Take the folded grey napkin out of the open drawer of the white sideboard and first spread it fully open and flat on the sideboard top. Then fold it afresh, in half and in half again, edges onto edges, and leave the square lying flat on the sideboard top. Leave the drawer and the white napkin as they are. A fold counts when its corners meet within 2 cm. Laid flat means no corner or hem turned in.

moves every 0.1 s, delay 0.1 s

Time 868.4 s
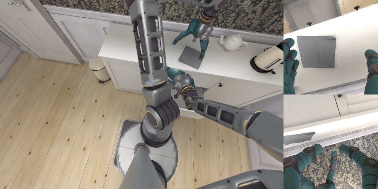C569 R564685373493547588404474506050t500459732i537664707m500538734r463664707e580553232 L591675420496600502412495547202t500620732i537383735m500384735r463383734e498556370

done
